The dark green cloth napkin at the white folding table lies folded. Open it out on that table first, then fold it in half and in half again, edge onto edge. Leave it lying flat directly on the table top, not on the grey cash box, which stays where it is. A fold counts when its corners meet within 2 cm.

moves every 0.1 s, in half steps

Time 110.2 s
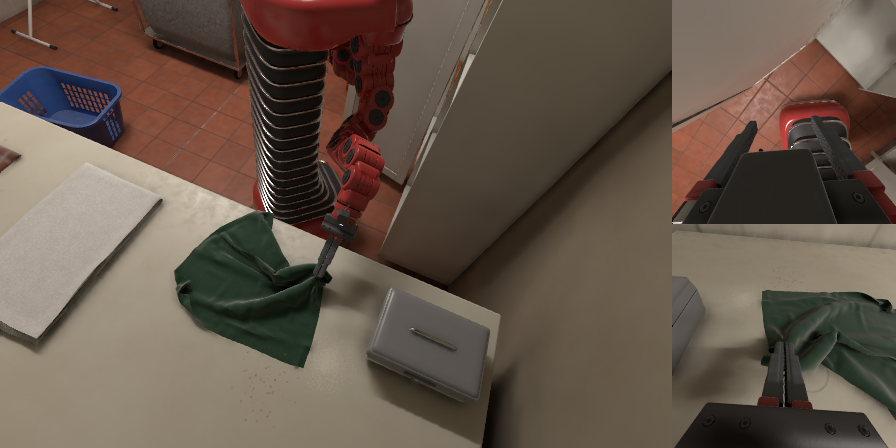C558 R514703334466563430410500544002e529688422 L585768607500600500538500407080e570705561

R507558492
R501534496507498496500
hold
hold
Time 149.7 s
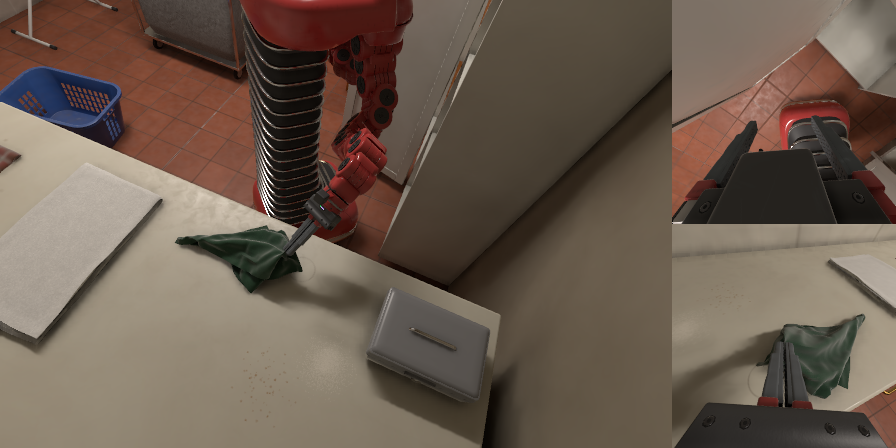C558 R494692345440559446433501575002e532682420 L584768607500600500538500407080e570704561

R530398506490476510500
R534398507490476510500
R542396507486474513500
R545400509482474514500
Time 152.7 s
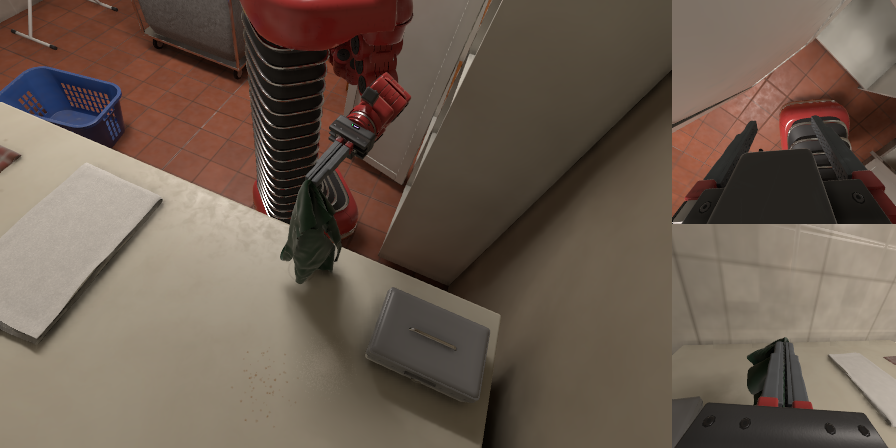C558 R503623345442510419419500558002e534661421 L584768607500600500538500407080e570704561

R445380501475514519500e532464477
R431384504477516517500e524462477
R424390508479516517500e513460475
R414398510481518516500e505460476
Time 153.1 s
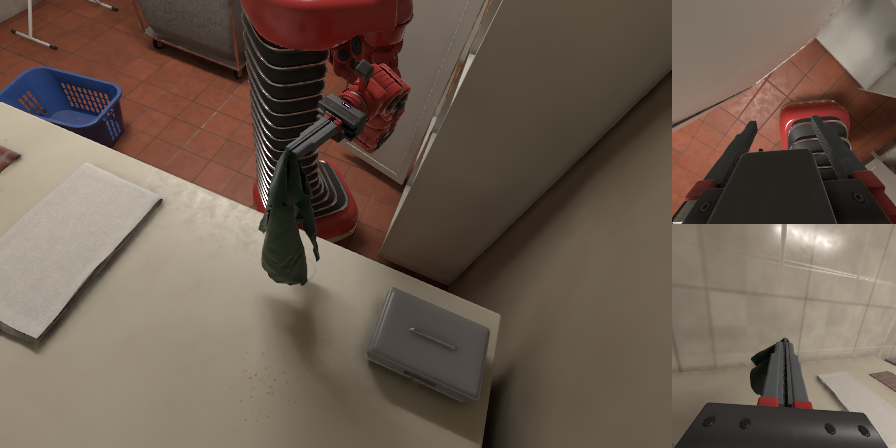C558 R493606345436496423423500564002e539655417 L585768607500600500538500407080e570704561

R409404513483518516500
R407410513483518516500
R409414513485516515500e479460478
R415426514486516513500e468470474
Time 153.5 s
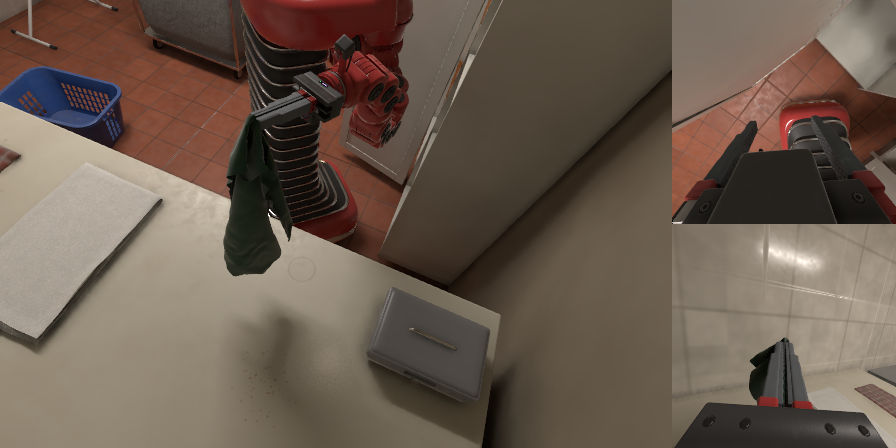C558 R480592347430485430430500571002e538648414 L585768607500600500538500407080e570704561

R427434513488512511500e462474473
R449456509491508508500
hold
hold
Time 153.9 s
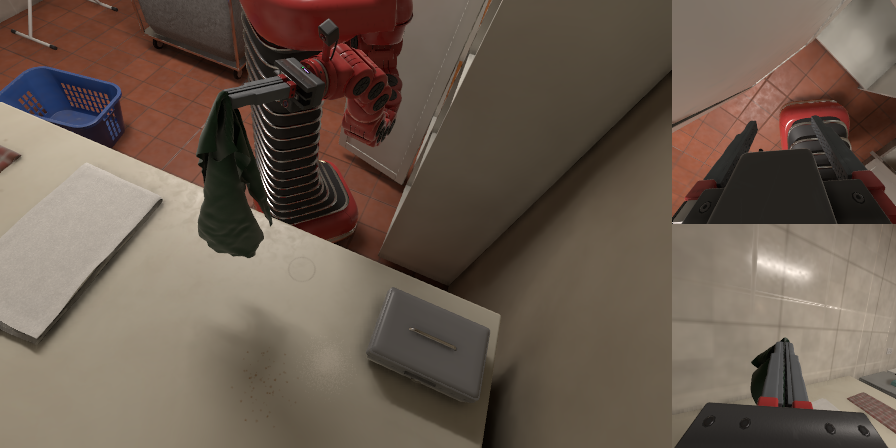C558 R472586348427480434433500574002e534644411 L584768607500600500538500408080e570704561

hold
R496498503
hold
hold
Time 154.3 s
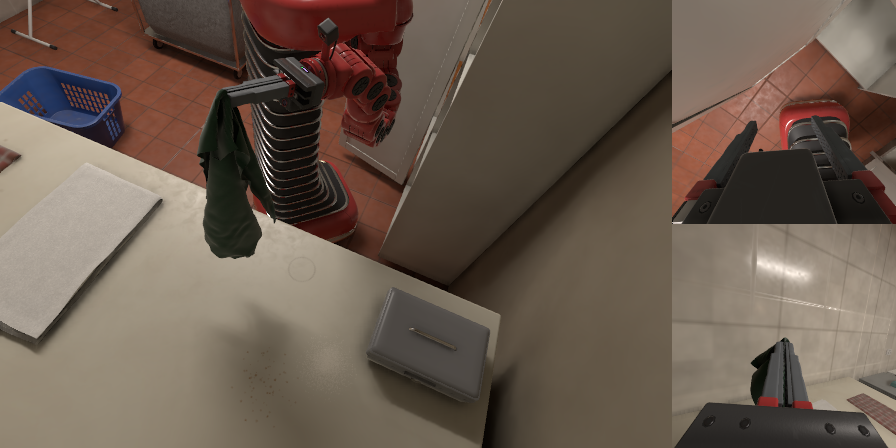C558 R472586348427479434433500574002e533645411 L584768607500600500538500407080e570704561

hold
hold
hold
hold
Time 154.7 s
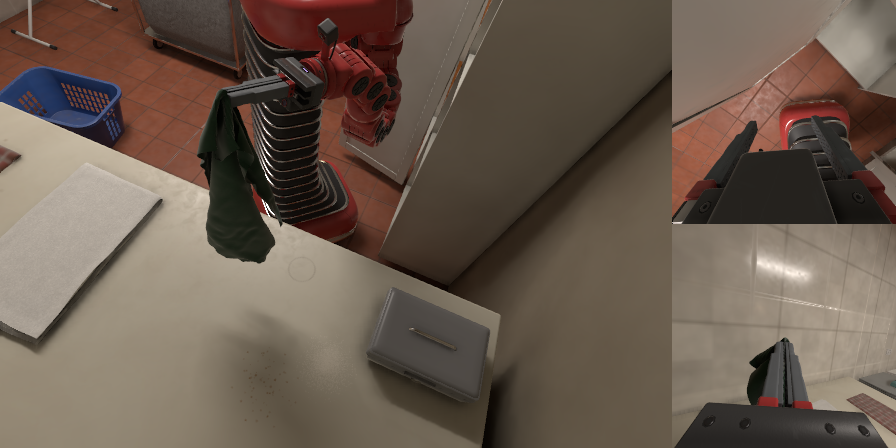C558 R472586348427479434433500574002e533645411 L584768607500600500538500407080e570704561

hold
hold
hold
hold
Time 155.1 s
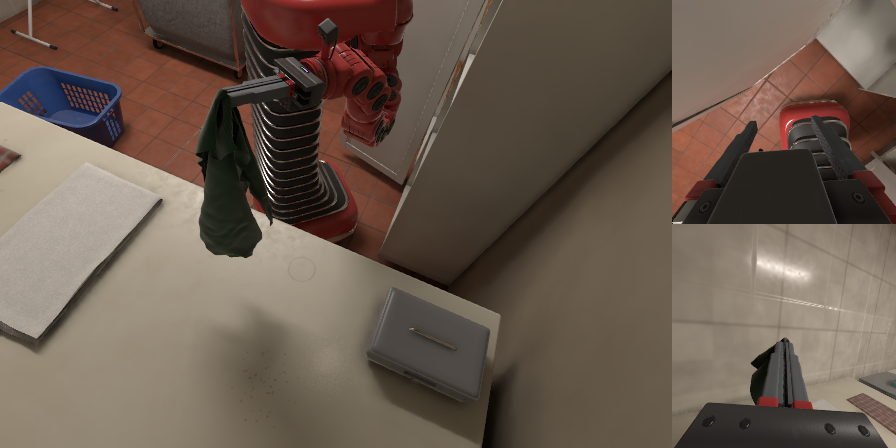C558 R472586348427479434433500574002e533645411 L584768607500600500538500407080e570704561

hold
hold
hold
hold
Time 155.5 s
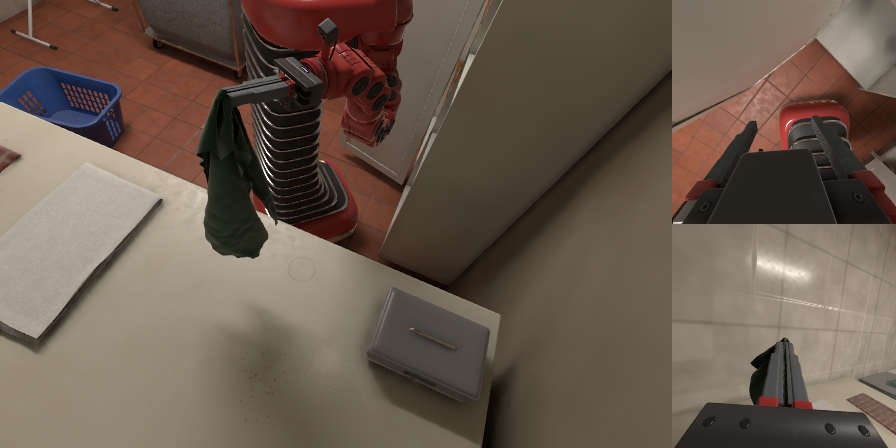C558 R472586348427479434433500574002e533645411 L584768607500600500538500407080e570704561

hold
hold
hold
hold
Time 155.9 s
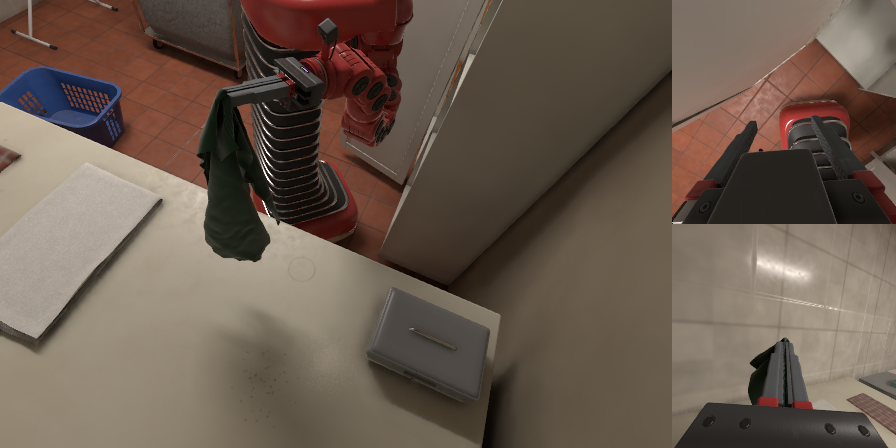C558 R472586348427479434433500574002e533645411 L584768607500600500538500407080e570704561

hold
hold
hold
hold
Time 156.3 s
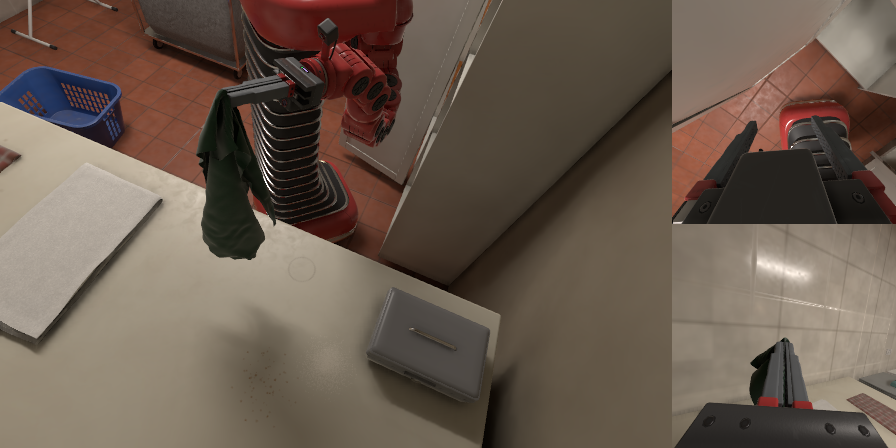C558 R472586348427479434433500574002e533645411 L584768607500600500538500407080e570704561

hold
hold
hold
hold
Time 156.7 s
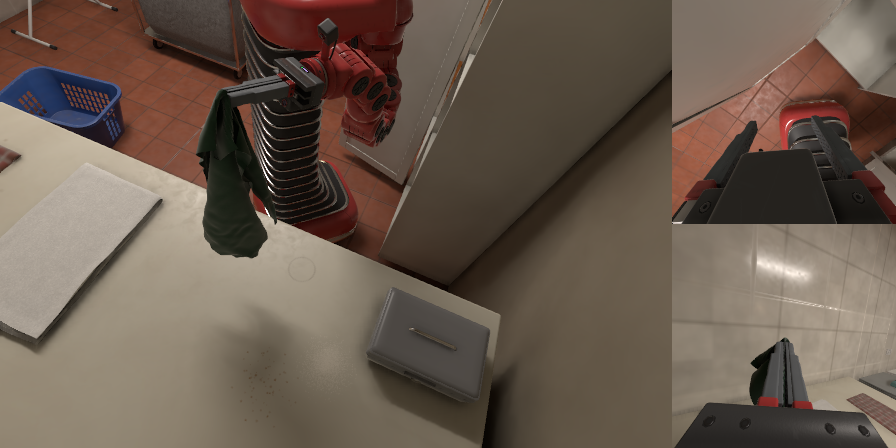C558 R472586348427479434433500574002e533645411 L584768607500600500538500407080e570704561

hold
hold
hold
hold
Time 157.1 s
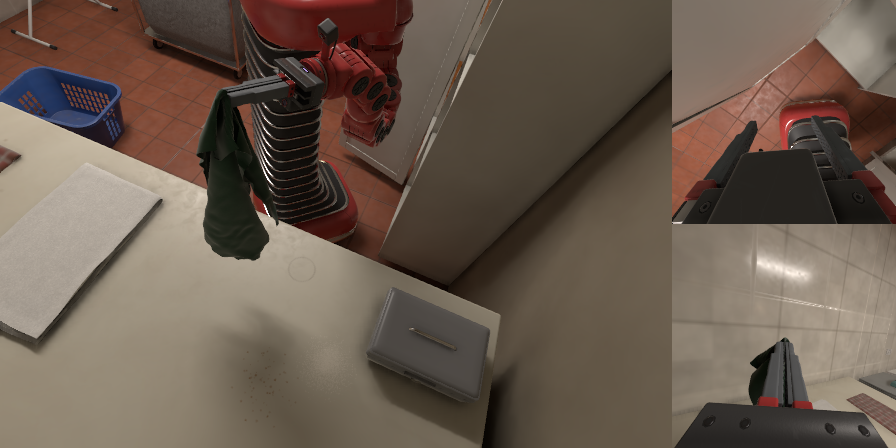C558 R472586348427479434433500574002e533645411 L584768607500600500538500407080e570704561

hold
hold
hold
hold
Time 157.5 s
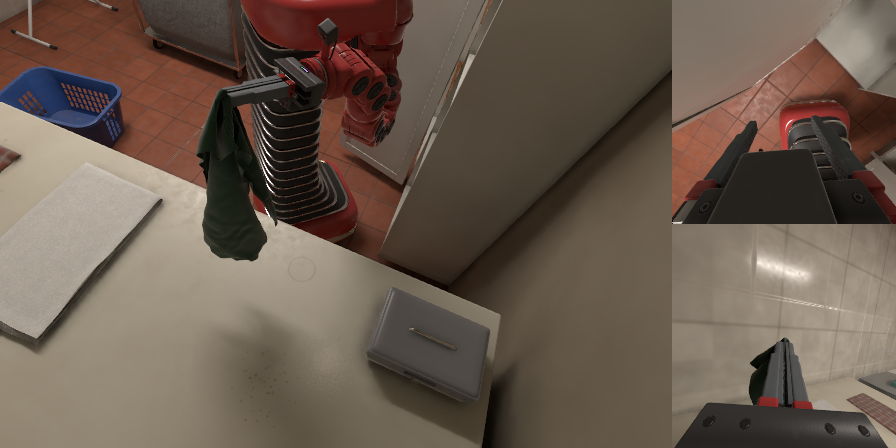C558 R472586348427479434433500574002e533645411 L584768607500600500538500407080e570704561

hold
hold
hold
hold
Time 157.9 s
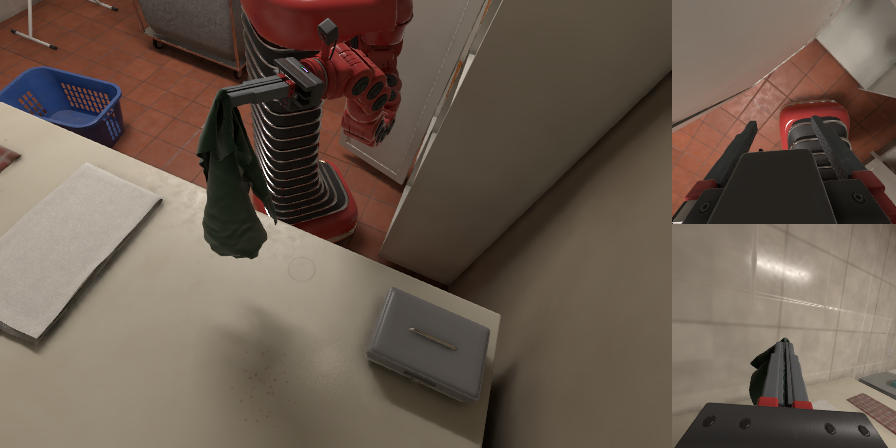C558 R472586348427479434433500574002e533645411 L584768607500600500538500407080e570704561

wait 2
R474496512500504500500
R449496521498510502500
R425496532498514502500e458502505
R412498539496516503500
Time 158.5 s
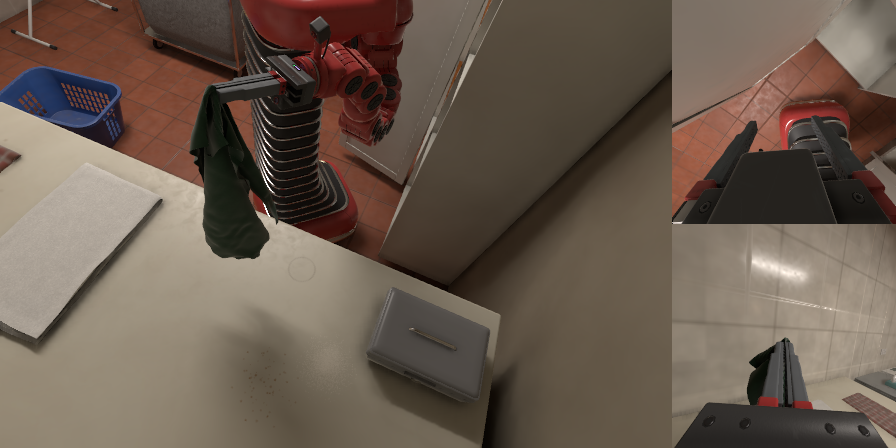C558 R468586349426479436435500576002e531644411 L585768607500600500538500407080e570704561

R405498542497518505500
R403498543497518505500
R405496542497518505500
R403498543496518503500
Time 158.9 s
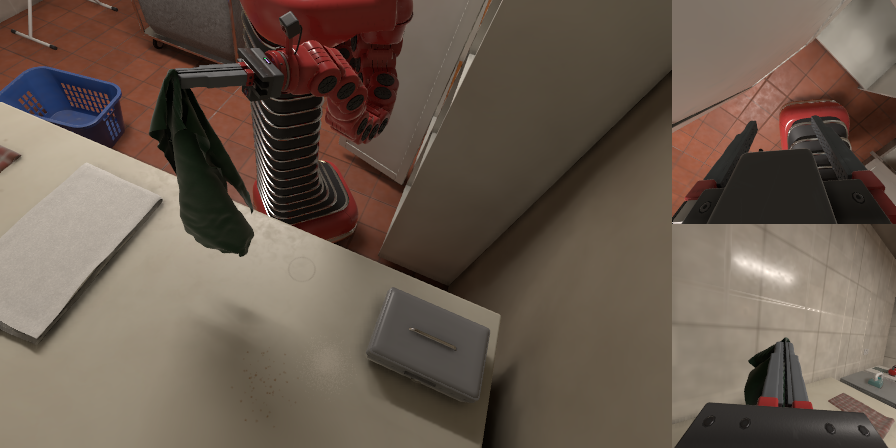C558 R453585356420476445443500582002e523645413 L584768607500600500538500408080e569703561

R403500543498518502500
R405498542498518502500
R407500544499518504500
R411502541499516504500
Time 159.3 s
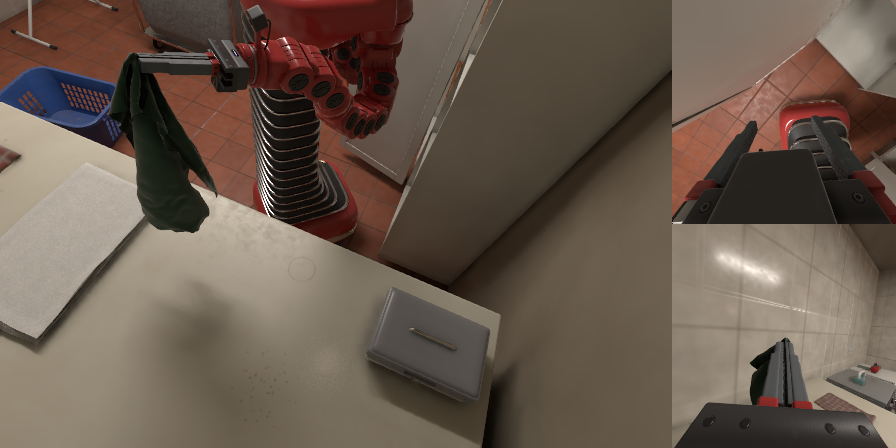C558 R438585362416475453451500587002e517643414 L584768607500600500538500407080e569703561

R422500537497514505500
R435498530496512503500
R457498519
R476498511
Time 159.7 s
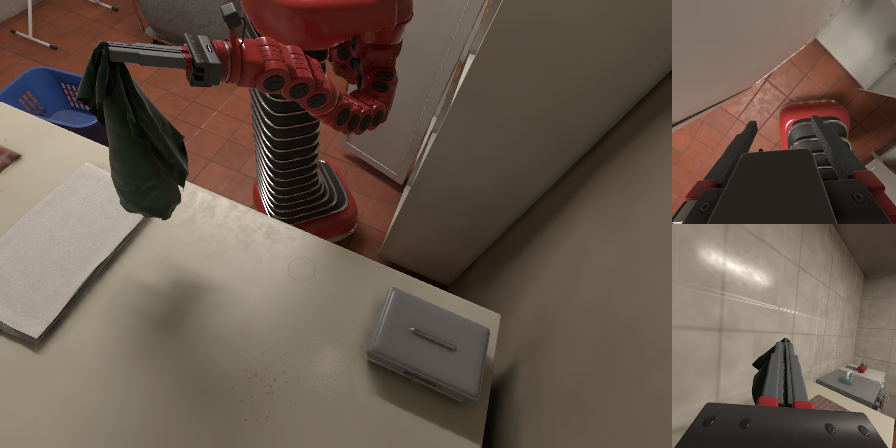C558 R428586367413473458457500590002e513642415 L584768607500600500538500407080e569703561

hold
hold
hold
hold
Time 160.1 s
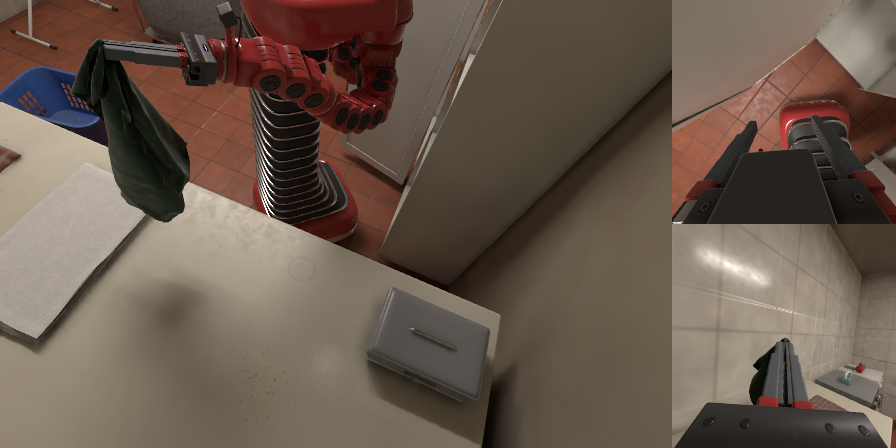C558 R427586367413472460458500591002e512641415 L584768607500600500538500407080e569703561

hold
hold
hold
hold
